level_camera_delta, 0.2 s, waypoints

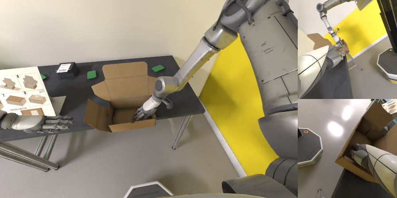R 32 576 376, 30 95 4, -95 30 -11, 39, tips 30 105 101, 29 155 105, 5 166 111, -19 157 105. L -453 533 253, 31 95 5, -94 31 -15, 39, tips 30 -104 101, 28 -155 105, 5 -165 110, -19 -157 105. Base. Camera 1451, 0 74 67, 100 0 0

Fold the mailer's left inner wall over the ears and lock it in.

R501504499500500495498t500500500i500499501m501496505 L500501500500500500501t499504505i500503503m500501501r500500501 B500500500
